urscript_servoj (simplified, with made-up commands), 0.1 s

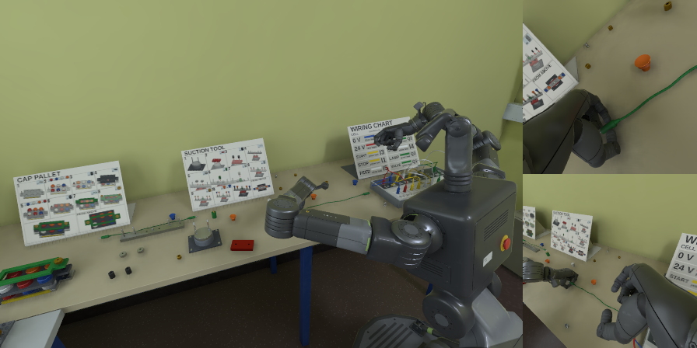R joints 118 68 -60 128 -80 73 -98, 416 -146 1068, 0 64 -77, 100 0 0, 18, tips 17 23 106, 17 71 107, 6 43 74, -10 41 66, -21 39 59. L joints 111 44 -107 103 62 -52 56, 598 154 776, 0 0 -100, -96 26 0, 3, tips 17 -33 107, 18 -60 108, 6 -44 74, -10 -40 66, -21 -39 59. Torso joints 141. Base. Camera -174 780 1496, 77 -44 -46, -53 -85 -6
right: servoj([2.0583, 1.1832, -1.0406, 2.2264, -1.3995, 1.2704, -1.7132])
right: rq_move(206)
right: set_thumb([0.017, 0.023, 0.106])
right: set_index([0.017, 0.071, 0.107])
right: set_middle([0.006, 0.043, 0.074])
right: set_ring([-0.010, 0.041, 0.066])
right: set_little([-0.021, 0.039, 0.059])
left: servoj([1.9442, 0.7652, -1.8697, 1.7934, 1.0868, -0.9147, 0.9810])
left: rq_move(246)
left: set_thumb([0.017, -0.033, 0.107])
left: set_index([0.018, -0.060, 0.108])
left: set_middle([0.006, -0.044, 0.074])
left: set_ring([-0.010, -0.040, 0.066])
left: set_little([-0.021, -0.039, 0.059])
set_torso([0.141])
set_base([0.000, 0.000, 0.0000])

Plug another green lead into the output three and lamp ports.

right: set_middle([0.006, 0.044, 0.073])
left: servoj([1.9438, 0.7643, -1.8706, 1.7932, 1.0868, -0.9151, 0.9803])
left: rq_move(254)
left: set_thumb([0.017, -0.035, 0.107])
left: set_index([0.018, -0.055, 0.108])
left: set_middle([0.007, -0.044, 0.074])
left: set_ring([-0.010, -0.041, 0.065])
set_base([0.000, 0.000, 0.0004])
